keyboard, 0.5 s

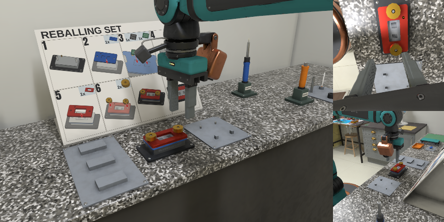R 27 226 529, 0 100 0, -60 0 80, 45. Camera 1228, -1 40 92, 100 3 0

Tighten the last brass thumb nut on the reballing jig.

> d7 r20 s13
